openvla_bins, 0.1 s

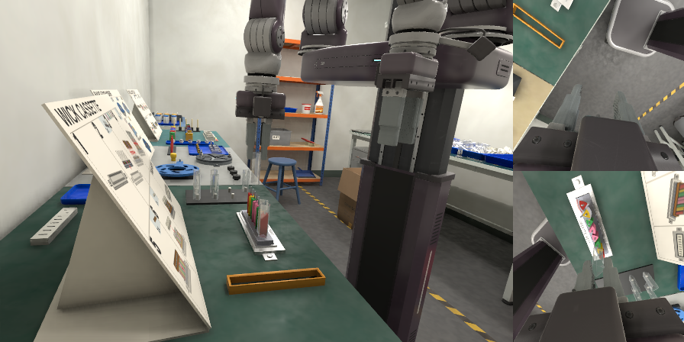R 1 -38 635, -6 97 25, -99 -4 -11, 18. L 228 -56 496, -6 97 24, 76 -11 64, 50. Base. Camera 284, 6 -97 -24

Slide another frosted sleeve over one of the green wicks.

130 132 119 130 122 127 40 128 128 128 128 128 128 136 128 128 128
